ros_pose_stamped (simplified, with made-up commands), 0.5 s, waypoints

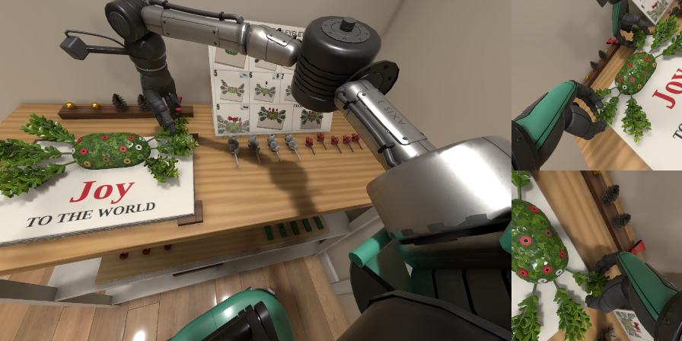R 620 -63 856, -46 -15 -88, 87 9 -48, 50, tips 14 19 125, 24 82 125, 6 85 125, -10 42 56, -23 41 52. L 594 234 921, 7 -5 -100, -76 65 -8, 22, tips 15 -28 124, 24 -65 126, 6 -65 125, -10 -40 66, -22 -39 60. Base. Head -30 36. Camera 195 -44 1160, 51 -40 -76, -48 -87 14
right_pose: {position: {x: 0.6200, y: -0.0626, z: 0.8561}, orientation: {x: -0.639, y: -0.728, z: 0.213, w: 0.129}}
right_gripper: {position: 0.0500}
right_thumb: {thumb_x: 0.0141, thumb_y: 0.0187, thumb_z: 0.1246}
right_index: {index_x: 0.0236, index_y: 0.0825, index_z: 0.1254}
right_middle: {middle_x: 0.0059, middle_y: 0.0848, middle_z: 0.1254}
right_ring: {ring_x: -0.0101, ring_y: 0.0418, ring_z: 0.0560}
right_little: {little_x: -0.0225, little_y: 0.0408, little_z: 0.0519}
left_pose: {position: {x: 0.5938, y: 0.2339, z: 0.9214}, orientation: {x: -0.417, y: 0.908, z: -0.038, w: 0.019}}
left_gripper: {position: 0.0219}
left_thumb: {thumb_x: 0.0151, thumb_y: -0.0282, thumb_z: 0.1240}
left_index: {index_x: 0.0240, index_y: -0.0652, index_z: 0.1255}
left_middle: {middle_x: 0.0062, middle_y: -0.0652, middle_z: 0.1253}
left_ring: {ring_x: -0.0100, ring_y: -0.0402, ring_z: 0.0658}
left_little: {little_x: -0.0217, little_y: -0.0392, little_z: 0.0595}
base: {forward: 0.0000, left: 0.0000, turn_left: 0.000}
head: {pan: -0.523, tilt: 0.629}

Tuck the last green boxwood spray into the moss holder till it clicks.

right_pose: {position: {x: 0.6267, y: -0.0607, z: 0.8591}, orientation: {x: -0.639, y: -0.728, z: 0.213, w: 0.129}}
right_gripper: {position: 0.0704}
right_thumb: {thumb_x: 0.0151, thumb_y: 0.0044, thumb_z: 0.1245}
right_index: {index_x: 0.0236, index_y: 0.0891, index_z: 0.1252}
right_middle: {middle_x: 0.0059, middle_y: 0.0902, middle_z: 0.1255}
right_ring: {ring_x: -0.0101, ring_y: 0.0406, ring_z: 0.0639}
right_little: {little_x: -0.0215, little_y: 0.0398, little_z: 0.0549}
left_pose: {position: {x: 0.5937, y: 0.2339, z: 0.9214}, orientation: {x: -0.417, y: 0.908, z: -0.038, w: 0.019}}
left_gripper: {position: 0.0224}
left_thumb: {thumb_x: 0.0152, thumb_y: -0.0280, thumb_z: 0.1241}
left_index: {index_x: 0.0236, index_y: -0.0658, index_z: 0.1252}
left_middle: {middle_x: 0.0062, middle_y: -0.0655, middle_z: 0.1251}
left_ring: {ring_x: -0.0100, ring_y: -0.0402, ring_z: 0.0662}
left_little: {little_x: -0.0213, little_y: -0.0392, little_z: 0.0599}
base: {forward: 0.0000, left: -0.0001, turn_left: -0.001}
head: {pan: -0.521, tilt: 0.629}
